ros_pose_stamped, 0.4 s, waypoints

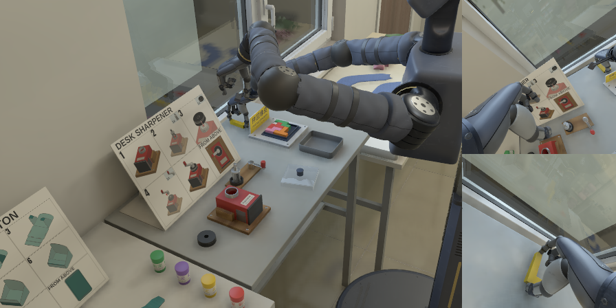R 742 -219 868, 2 0 -100, 96 -27 2, 45, tips 15 5 124, 16 86 125, 6 44 71, -10 40 63, -21 39 57. L 580 101 1174, 0 0 -100, -100 4 0, 39, tips 15 -10 125, 15 -83 126, 6 -44 74, -10 -40 66, -21 -40 59. Base. Camera -20 1270 1832, 40 -73 -55, -90 -43 -8
right_pose: {position: {x: 0.7425, y: -0.2189, z: 0.8683}, orientation: {x: 0.798, y: 0.602, z: 0.006, w: 0.006}}
right_gripper: {position: 0.0447}
right_thumb: {thumb_x: 0.0150, thumb_y: 0.0053, thumb_z: 0.1244}
right_index: {index_x: 0.0156, index_y: 0.0864, index_z: 0.1253}
right_middle: {middle_x: 0.0060, middle_y: 0.0436, middle_z: 0.0714}
right_ring: {ring_x: -0.0100, ring_y: 0.0402, ring_z: 0.0634}
right_little: {little_x: -0.0208, little_y: 0.0391, little_z: 0.0569}
left_pose: {position: {x: 0.5805, y: 0.1014, z: 1.1739}, orientation: {x: 0.692, y: -0.722, z: -0.001, w: 0.000}}
left_gripper: {position: 0.0386}
left_thumb: {thumb_x: 0.0153, thumb_y: -0.0098, thumb_z: 0.1246}
left_index: {index_x: 0.0152, index_y: -0.0828, index_z: 0.1256}
left_middle: {middle_x: 0.0062, middle_y: -0.0438, middle_z: 0.0740}
left_ring: {ring_x: -0.0102, ring_y: -0.0404, ring_z: 0.0658}
left_little: {little_x: -0.0212, little_y: -0.0395, little_z: 0.0593}
base: {forward: 0.0000, left: 0.0000, turn_left: 0.000}

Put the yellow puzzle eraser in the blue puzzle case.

right_pose: {position: {x: 0.7421, y: -0.2199, z: 0.9025}, orientation: {x: 0.796, y: 0.606, z: 0.006, w: 0.006}}
right_gripper: {position: 0.0302}
right_thumb: {thumb_x: 0.0158, thumb_y: 0.0193, thumb_z: 0.1245}
right_index: {index_x: 0.0166, index_y: 0.0723, index_z: 0.1250}
right_middle: {middle_x: 0.0060, middle_y: 0.0436, middle_z: 0.0663}
right_ring: {ring_x: -0.0099, ring_y: 0.0401, ring_z: 0.0586}
right_little: {little_x: -0.0207, little_y: 0.0394, little_z: 0.0532}
left_pose: {position: {x: 0.5804, y: 0.1015, z: 1.1739}, orientation: {x: 0.691, y: -0.723, z: -0.002, w: 0.000}}
left_gripper: {position: 0.0383}
left_thumb: {thumb_x: 0.0153, thumb_y: -0.0097, thumb_z: 0.1246}
left_index: {index_x: 0.0153, index_y: -0.0821, index_z: 0.1256}
left_middle: {middle_x: 0.0062, middle_y: -0.0436, middle_z: 0.0735}
left_ring: {ring_x: -0.0104, ring_y: -0.0408, ring_z: 0.0651}
left_little: {little_x: -0.0208, little_y: -0.0395, little_z: 0.0594}
